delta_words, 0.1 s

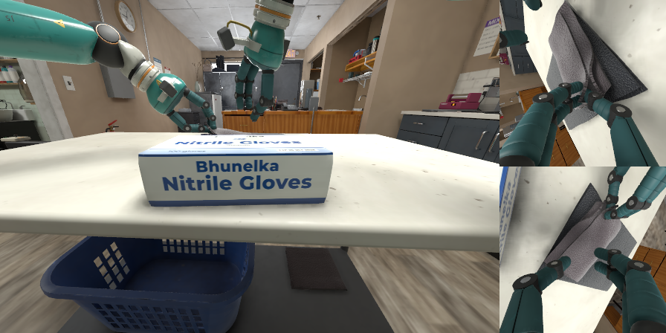R 0 4 394, -22 88 42, -42 -48 77, 34, tips 0 -26 145, 12 25 147, -12 25 147. L -110 51 448, 67 67 32, -60 74 -30, 0, tips 0 6 147, 12 -8 148, -12 -5 148. Head 3 20. Camera 963, 0 34 94, 100 0 0

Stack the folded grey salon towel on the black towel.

R open 1i500500500m500500500 L left 1 down 3 near 4 cw 1t500483491i500514494m500513494
